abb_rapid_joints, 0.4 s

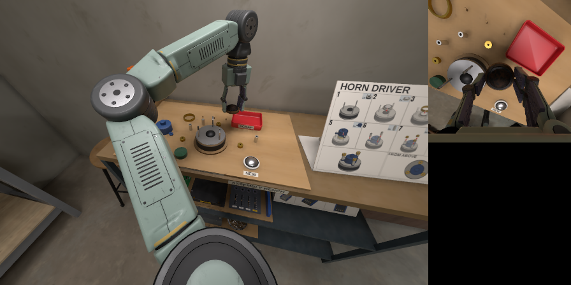R joints -40 115 77 84 65 105 -68, 738 -63 142, -1 0 -100, 31 -95 -1, 56. Torso joints 554. Base. Camera 238 1 437, 71 1 -70, 2 -100 0
MoveAbsJ [-39.8,115.2,76.8,83.8,65.1,105.1,-68.4], vmax, fine, tool0;
g_MoveTo 56.1;
Set_torso [554.5];
Set_base [0.0,0.0,0.0];

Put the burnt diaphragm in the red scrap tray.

MoveAbsJ [-24.3,111.1,82.0,69.8,72.4,104.1,-44.4], vmax, fine, tool0;
g_MoveTo 50.6;
Set_base [-0.1,0.0,0.0];
